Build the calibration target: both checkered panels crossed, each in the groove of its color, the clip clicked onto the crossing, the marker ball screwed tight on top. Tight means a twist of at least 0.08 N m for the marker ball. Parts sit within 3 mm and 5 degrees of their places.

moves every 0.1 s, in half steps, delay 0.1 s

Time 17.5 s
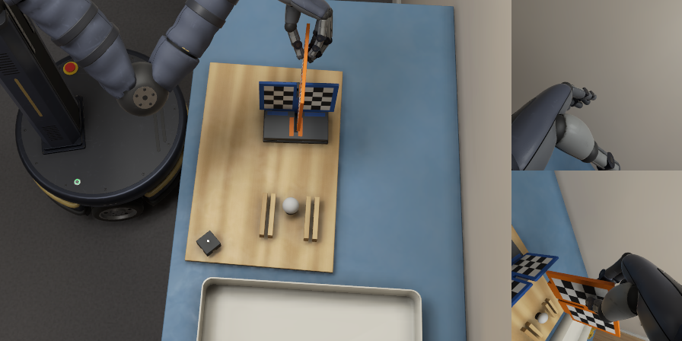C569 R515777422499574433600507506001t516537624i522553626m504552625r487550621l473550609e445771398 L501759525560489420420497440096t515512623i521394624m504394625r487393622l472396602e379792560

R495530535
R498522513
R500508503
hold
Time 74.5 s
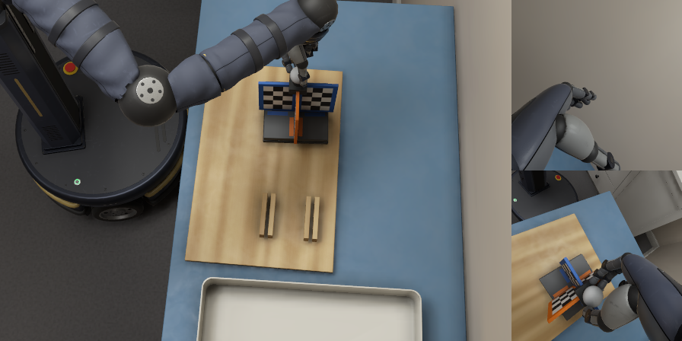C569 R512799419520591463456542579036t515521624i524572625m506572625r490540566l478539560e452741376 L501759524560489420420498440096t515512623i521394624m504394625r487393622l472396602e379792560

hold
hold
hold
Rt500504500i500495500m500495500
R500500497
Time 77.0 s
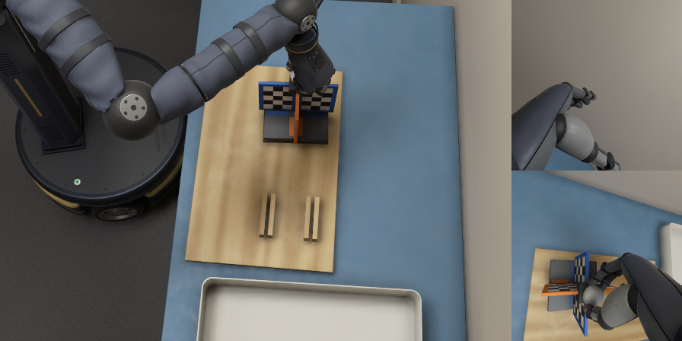C569 R513799418471591531562542434024t515526624i524565625m505566625r490542556l478542551e445746372 L501759525560489420420497440096t515512623i521394624m504394625r487393622l472396602e379793560

R493502496500614500500t503527491r500501499
R492502497500614500500
R490502498499614501500m500487495
R490502501500612503500e509524527
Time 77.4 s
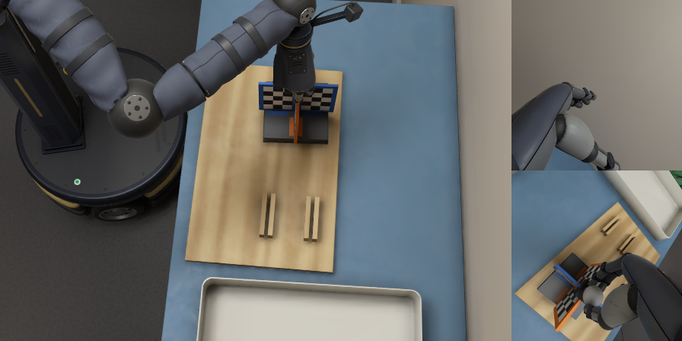C569 R513799417505591542492542410024t515526624i524565625m506566625r490543556l478542551e445752376 L501759525560489420420498440096t515512623i521394624m504394625r487393622l472396602e379793560

R491502503500596503500t502525492i498487496e507520524
R494502503499574501500e504518521
R496502501499540501500i498488496m500489495
R499502499500514500500t503524492
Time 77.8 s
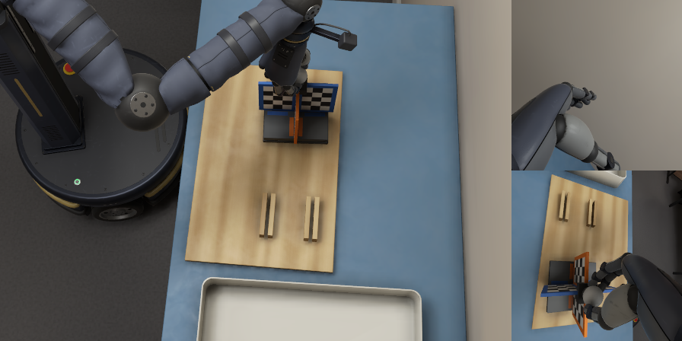C569 R512799418526591534446542428024t515526624i525565625m506566625r490543556l478542551e446755381 L501759525560489420420498440096t515512623i521394624m504394625r487393622l472396602e379792560

R500502500500502500500
Rt503525492
Rt503520494i498491497m500491497
Rt501507499i499497499m500497499
Rt500499500i500501500m500501500
R501500499500496500500t500498500i500502500m500502500
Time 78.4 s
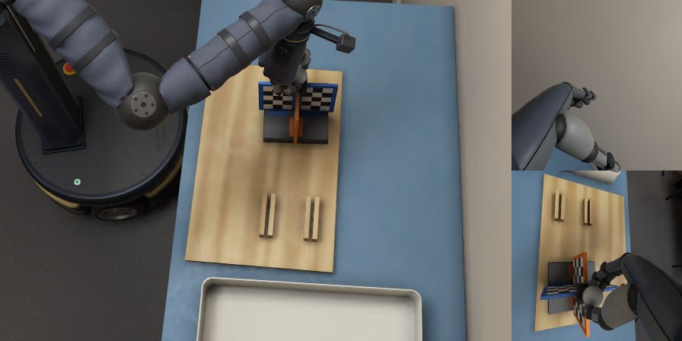C569 R512799418526591533445542428026t515525624i524566625m506566625r490543556l478542551e446756381 L501759525560489420420498440096t515512623i521394624m504394625r487393622l472396602e379792560

R501500499500490500500t500497500i500503500m500503500
R501500499500468500500t500497500i500504500m500504500
R504500499500444500500t500497500i500505500m500504500r500498504l500499504
R507498499500418500500r500499503l500499503
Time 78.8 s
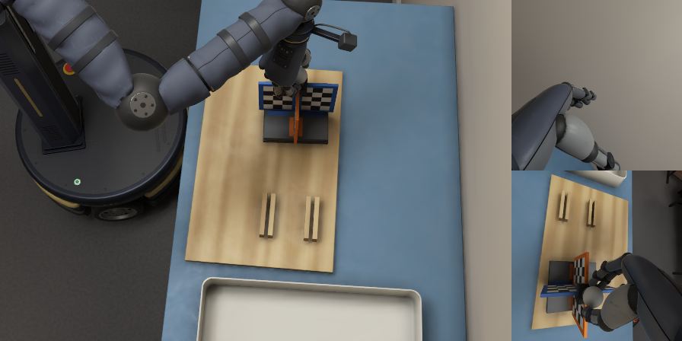C569 R512800417520591537458542420034t515521624i524569625m506570625r490543556l478542551e446754379 L501759525560489420420497440096t515512623i521394624m504394625r487393622l472396602e379792560

R510498499500398500500t501500500r500498507l501498506
R508500500500388500500t500501500r500499504l500500503
R507500502500386500500t500501500i499500500l500501503e495470474
R507498504501388499500r500500502l500500502
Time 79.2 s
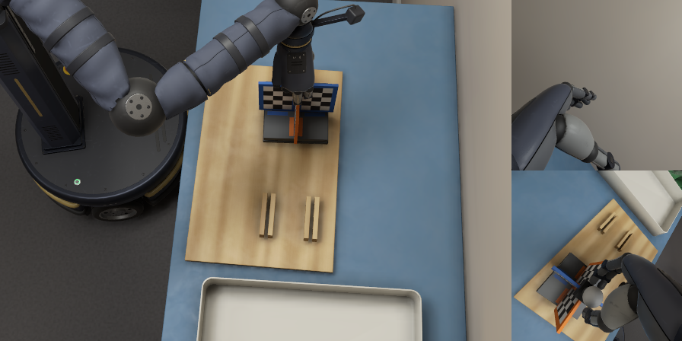C569 R513800417488591540525542413036t515521624i524572625m506572625r490540562l478540556e445748374 L501759524560489420420498440096t515512623i521394624m504394625r487393622l472396602e379792560

R507498507501388499500r500500502
R504500507500388500500r500500502
R504500507500388500500r500500502l501500501
R503498509500388500500
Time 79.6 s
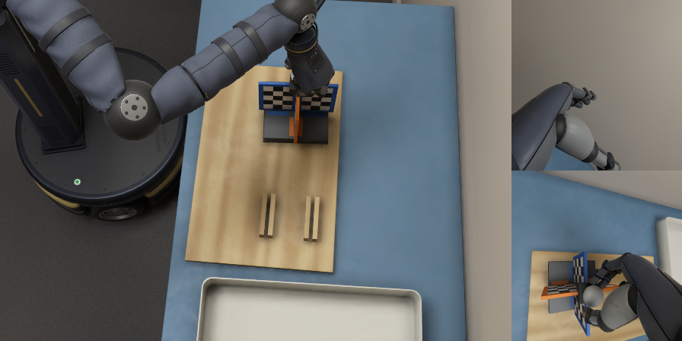C569 R513800418462591519581542460036t515521624i523572625m506572625r490540564l478540558e445745372 L501759524560489420420498440096t515512623i521394624m504394625r487393622l472396602e379792560

R500500508500388500500l500499501
R497500508501388499500l500499501
R497500508501386499500e510488502
R496500507500386500500
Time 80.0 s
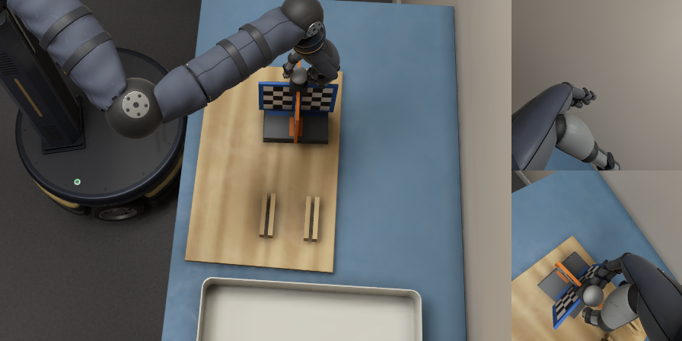C569 R513799419461591484584542534036t515521624i523572625m506572625r490540566l478539559e447743372 L501759524560489420420498440096t515512623i521394624m504394625r487393622l472396602e379793560

R494498506500388500500
R491500505500388500500
R490500504501388501500
R490500501501388501500
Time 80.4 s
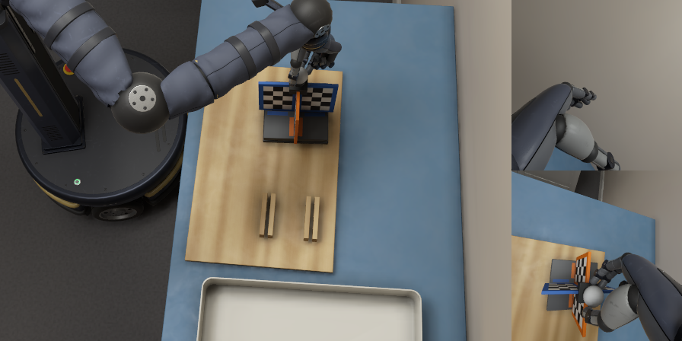C569 R513799419486590460530543585036t515521624i523572625m506572625r490540566l479539560e450742374 L501759524560489420420498440096t515512623i521394624m504394625r487393622l472396602e379793560

R492500497501390499500
R493500498501406499500
R494500500500428500500
R497500497499458501500
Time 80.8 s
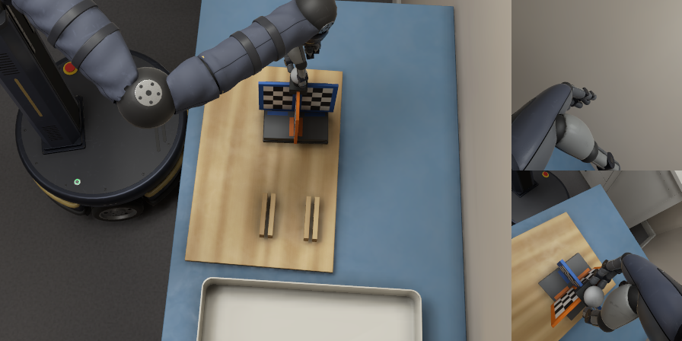C569 R512799419517591461464542583036t515521624i523572625m506572625r490540566l479539560e451742376 L501759524560489420420498440096t515512623i521394624m504394625r487393622l472396602e379793560

hold
R500500500
hold
Rt500504500i500496500m500496500
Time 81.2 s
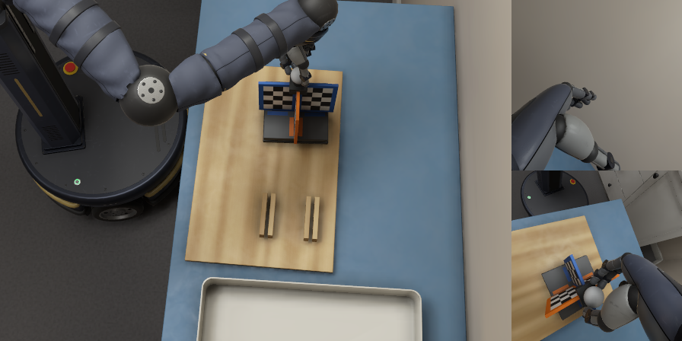C569 R512800419521591463454543578036t515521624i523572625m506572625r490540566l479539560e452742376 L501759524560489420420498440096t515512623i521394624m504394625r487393622l472396602e379793560

R501498501501500499500t500505500i500495500m500495500
R500498503t500505500i500495500m500495500
Rt500499500i500495500m500495500
R499500501500502500500t500501500i500499500m500499500
Rt501514497i500495499m500495498r500500499l500500499
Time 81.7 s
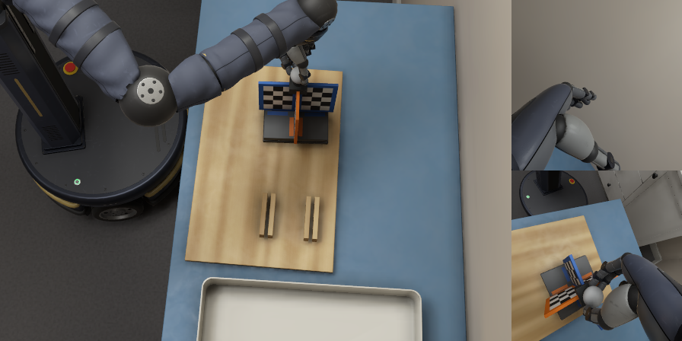C569 R512799419521591464455542578029t515523625i524566626m506567626r490540566l479539560e451742376 L501759524560489420420498440096t515512623i521394624m504394625r487393622l472396602e379793560

R501498501500506500500t502526492i499491497m499491496r500500497l501500497
R501498501500528500500t503533488i498487495m499486494e500494497
R504500502500556500500t503530489i498486495r500500497l501501497
R507500502500582500500t503530489i498484495m500484493r500500497l501500497
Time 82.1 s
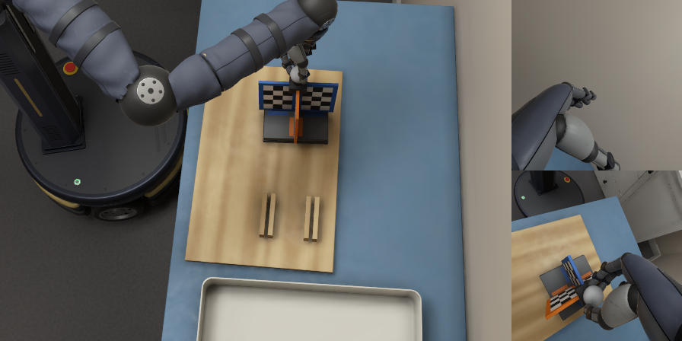C569 R512799419516591461467542584025t515527624i524566625m506567625r490540563l479539557e451741375 L501759524560489420420498440096t515512623i521394624m504394625r487393622l472396602e379792560

R507500502500602500500l500500498
R508500500500610500500r500500497l500500498
R509500497500612500500
R507500496499612499500t504530489m499485494r500501497l500501498
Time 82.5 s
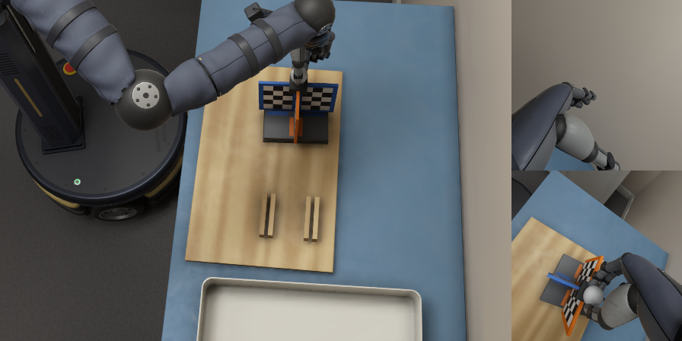C569 R513799419484591461534542584024t515527624i524565625m507567625r491540560l479539554e449743374 L501759524560489420420498440096t515512623i521394624m504394625r487393622l472396602e379792560

R506498494499610499500e486498486
R506500494501610499500e489498488
R504500493500612500500r499501499l500501499
R500500492500612500500
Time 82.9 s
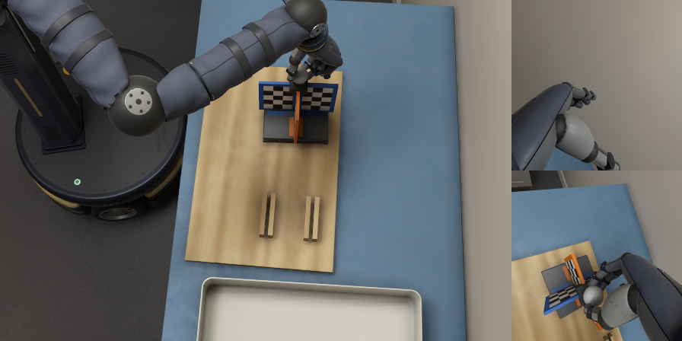C569 R513799419461591485585542532024t515527624i525565625m506566625r491541557l479540552e446743372 L501759525560489420420498440096t515512623i521394624m504394625r487393622l472396602e379792560

R500500492499612499500
R499500490499612499500r500501499l500501499
R496500493500608500500
R497500494499592501500
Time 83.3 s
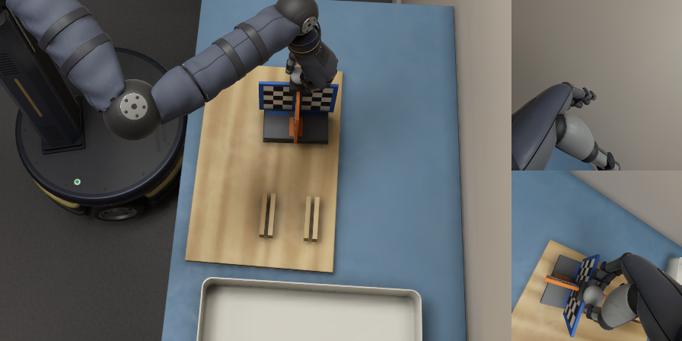C569 R513799418463591519581542459024t515527624i525565625m506566625r490542556l478542551e445746372 L501759525560489420420498440096t515512623i521394624m504394625r487393622l472396602e379792560

R499500496499572501500e505506509
R499500499500542500500t507530489i497486495r500501499
hold
Rt509528490i497487496m499485494
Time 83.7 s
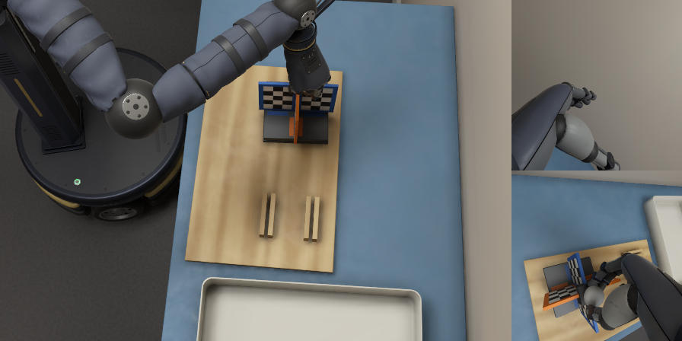C569 R513799418474591533556542428024t512527624i524565625m506567625r490543556l478542551e445747373 L501759525560489420420497440096t515512623i521394624m504394625r487393622l472396602e379792560

hold
R499500499499502501500t509528490
R499500499499516501500
R499500499500530500500m500486495
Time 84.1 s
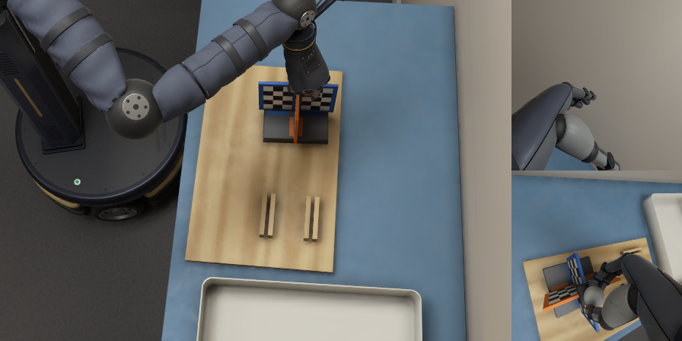C569 R513799418474591533554542427025t513526624i524565625m506567625r490543555l478542551e445747373 L501759525560489420420498440096t515512623i521394624m504394625r487393622l472396602e379792560

R497500497500532500500t509528491
R496500498500526500500
hold
R499500499500506500500t513526491i498489496
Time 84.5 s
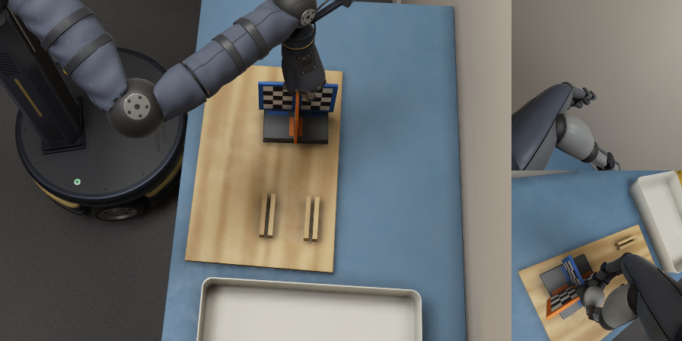C569 R513799418482591538539542418024t510526624i524564625m507567625r490543555l478542551e445748374 L501759525560489420420497440096t515512623i521394624m504394625r487393622l472396602e379792560

Rt514525492i498490497m498487495
Rt515525492
R499500499499504501500t515524492
R499500499499510501500t515524492
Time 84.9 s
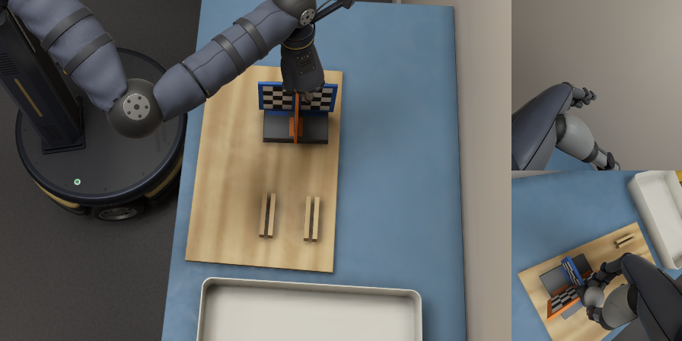C569 R513799418482591538538542418024t511526624i524564625m506567625r490543555l478542551e445748374 L501759525560489420420497440096t515512623i521394624m504394625r487393622l472396602e379792560

R499500499500516500500
R499500499500512500500
Rt516525492
hold
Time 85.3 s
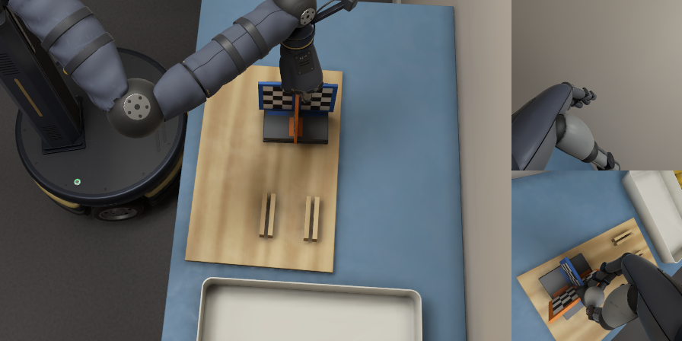C569 R513799418485591539533542416024t511526624i524564625m506567625r490543555l478542551e445748374 L501759525560489420420498440096t515512623i521394624m504394625r487393622l472396602e379792560

hold
R499500499499512501500
R499500499499518501500
hold
R499500499500506500500
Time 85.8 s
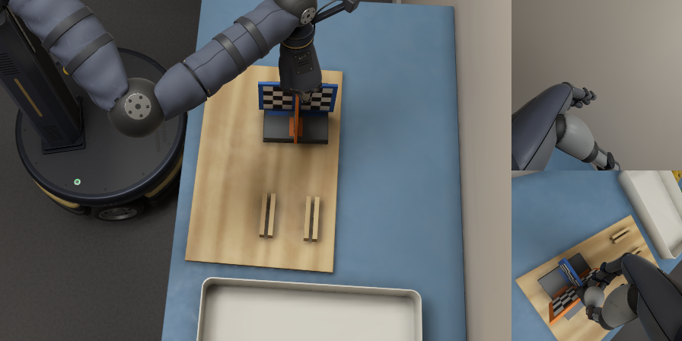C569 R513799418487591540528542414024t511526624i524564625m506567625r490543555l478542551e446749375 L501759525560489420420497440096t515512623i521394624m504394625r487393622l472396602e379792560

hold
hold
Rt508512497i498494498m500493498
Rt499500500i500499500m500499500
Rt500499500i500502500m500501500
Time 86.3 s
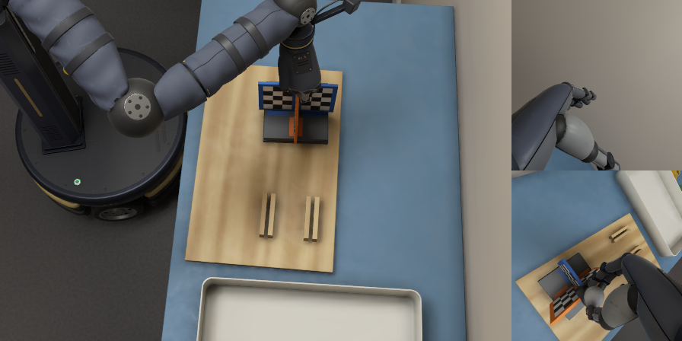C569 R513799418488591540527542413026t510525624i525564625m506567626r490543555l478542551e445749374 L501759525560489420420497440096t515512623i521394624m504394625r487393622l472396602e379792560

Rt501498500i500503500m500503500
Rt501498500i500504500m500504500
Rt502493500i500509500m500508500r500499502l500499501
Rt503486500i500516500m500514500r500498506l501498505
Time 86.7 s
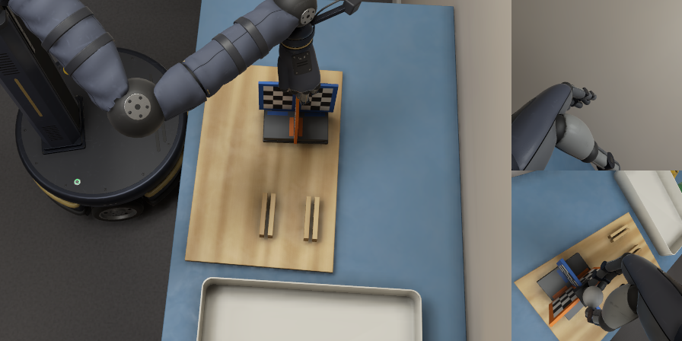C569 R513799417488591540526542413034t511521624i525570625m506572626r490543556l478542551e445749374 L501759524560489420420498440096t515512623i521394624m504394625r487393622l472396602e379792560

Rt503488500i499513500m500511500r500499504l500499503
Rt502493500r500497504l501499505
Rr500499505l500499504
Rt501500500
